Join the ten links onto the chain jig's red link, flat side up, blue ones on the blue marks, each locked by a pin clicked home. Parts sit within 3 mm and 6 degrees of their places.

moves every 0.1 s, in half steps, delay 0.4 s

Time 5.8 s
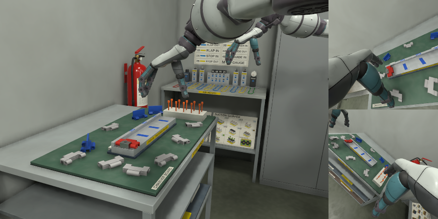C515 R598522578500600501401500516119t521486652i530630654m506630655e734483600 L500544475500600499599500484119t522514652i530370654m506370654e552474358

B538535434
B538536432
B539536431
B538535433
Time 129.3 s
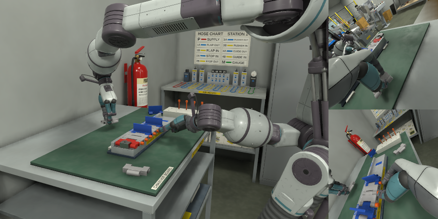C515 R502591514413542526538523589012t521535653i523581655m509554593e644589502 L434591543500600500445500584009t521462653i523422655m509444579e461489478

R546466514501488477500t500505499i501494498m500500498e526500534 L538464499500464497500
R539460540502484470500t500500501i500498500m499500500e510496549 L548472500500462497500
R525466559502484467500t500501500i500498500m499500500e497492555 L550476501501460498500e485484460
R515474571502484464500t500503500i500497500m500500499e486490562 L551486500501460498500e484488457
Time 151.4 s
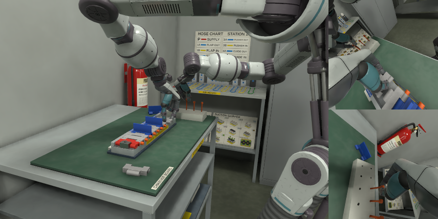C515 R532576612535590526443499582000t521543653i524570655m509554585e642535593 L505588550483597483431476432014t521466653i524416655m509446582e453469456

R511496454494520532500 L481498497
R507504450494520532500m500502499 L482498500
R505512446494520532500 L486500495
R503514445494520532500 L492500493
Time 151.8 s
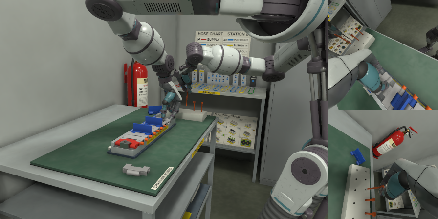C515 R533565610530592524445496583000t521543653i524570655m509554582e644533595 L504587548471591471435459436015t521467653i523417655m509446589e455467464

R503516442494520532500e525544466 L497500495
R505516440494520532500e525544463
R505518440494520532500e524548457 L501500498
R503520439492520533500e522552453 L504492501i500502500
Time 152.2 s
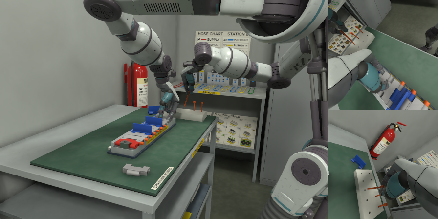C515 R534564600511598516459490591000t521543653i524570655m509555579e650541589 L501587546471591471435459436015t521467653i523417655m509446590e454467461

R502520440492520533500e522550450 L506480502
R503520439494520532500e522550448 L506454502
R504520437494520532500e522548442 L505436504500498500500t500498500i500502500m499500502
R503522436494520532500e522548439 L498444520504486498500
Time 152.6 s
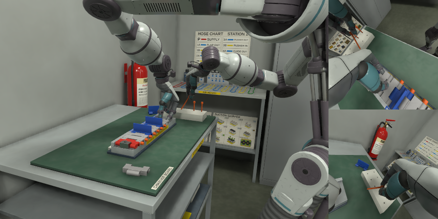C515 R534568586487599511477486596000t521543653i524570655m509556579e655551582 L501587545471591471435459436015t521467653i523416655m509446591e454467461

R503522436495520533500e521548436 L491464540511474496500t501494499i501506499m500500501
R502524438495520533500e521548433 L487486558514466496500t500497500i500502500m500500501
R502524438494520532500e521546431 L483496568514464496500t500497499i500503499
R500522439494520532500e519540429 L482500578515464498500t500501500i500499500
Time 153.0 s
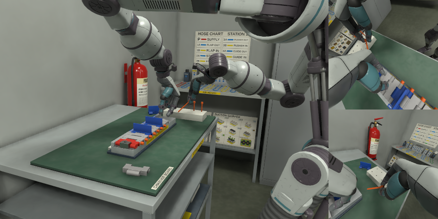C515 R534571576468594509492488599000t521543653i524570655m509556579e660561571 L502581546471591471435459436014t521467653i523418655m509446591e454463459

R502522438495520533500e521538428 L482502578515464498500t500501500i500499500
R502522438494520534500e522536426 L484504579515464498500t500501501
R500524436492520533500e519536424 L483506580515464498500
R499524441494520532500e516532424 L481504582517464499500
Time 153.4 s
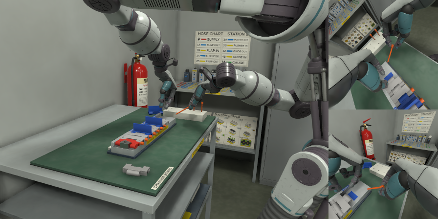C515 R534576561446584511510493599000t521543653i524570655m509556579e664571557 L500575557479594473450466420008t521463653i523422655m508446593e454462460

R499524441495520533500e516528424 L481506582517464499500t500499500
R498526442494520534500e515524425 L483508583517464499500
R497528446494520534500e511522427 L483506580517466499500
R491532450494520532500e504520429 L487504569515470498500
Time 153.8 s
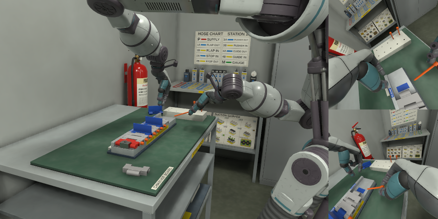C515 R534579550431571515523501597000t521543653i524570655m509556579e669579542 L497575571486596477470474408009t521463653i523421655m508446593e456465467

R486538456495518530500e499516435 L489506552511476499500
R480536469496512520500e491510455 L492502530507486501500
R479536484498506509500e486506477
R484522497
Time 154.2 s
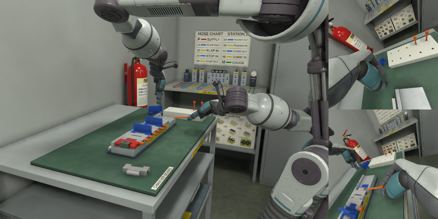C515 R533584536418552524536515592000t521543653i524570655m509556579e672584527 L493576591493599486497486401009t521463654i523421655m508446593e459469475

hold
hold
hold
hold
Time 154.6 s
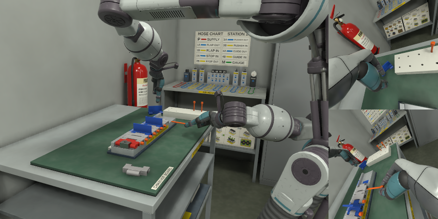C515 R529591530414540531542523588000t521543653i524570655m509556579e670587517 L491577598495599490509490401009t521463654i523421655m508446593e460472478

L500500500
hold
R500498500
L500498500
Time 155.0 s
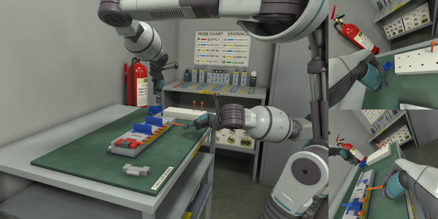C515 R528592530414540531542523588000t521543653i524570655m509556579e670587517 L491577598495599490508491401009t521463654i523421655m508446593e460472478

hold
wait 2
R496500502500498500500 L495502517506490500500
R495500503498496499500 L492504536510480498500
R493500505498494496500 L491508553510474498500
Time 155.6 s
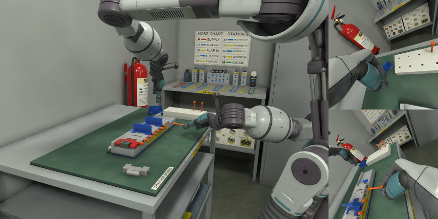C515 R528592530414540531542523588000t521543653i524570655m509556579e670587517 L491577598495599490508491401009t521463654i523421655m508446593e460472478

R493500505498494496500 L487510566513470498500
R493500505 L488514572514466499500e524536542
R490502505 L487520566514468499500e527538542
R485500505t503509497 L492528546511478499500e522536533
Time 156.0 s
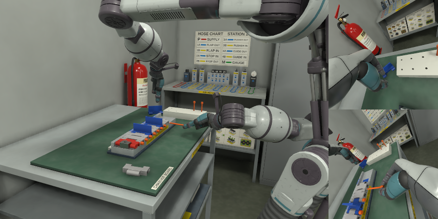C515 R528592530413540530541523588000t521543653i524570655m509556579e669587517 L490577600496600493513493401009t521463654i523421655m508446593e461474479

R479500508 L495534524506488500500
R474500509 L498528509
R468498512 L500510503
R466498515e465500509
